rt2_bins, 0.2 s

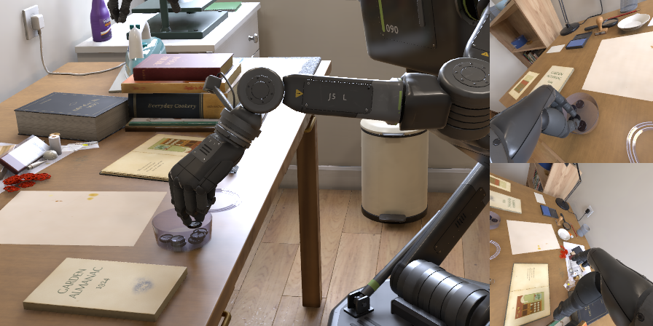R 547 -236 1038, 0 0 -100, 100 0 0, 96, tips 15 -12 123, 21 106 124, 4 106 125, -13 107 122, -28 104 102. L 694 155 791, 0 -20 -98, -100 -5 1, 0, tips 15 -36 124, 16 -56 126, 6 -44 67, -10 -42 60, -22 -41 54. Camera 1223 1179 1306, -49 -80 -35, -84 54 -6

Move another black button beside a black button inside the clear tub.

0 128 128 128 128 128 128 0 128 128 128 128 128 128 128 128 128 128 128 128 128 128 128 129 132 128 128 126 155 255 128 128 128 128 128 128 128 128 128 128 128 128 128 128 128
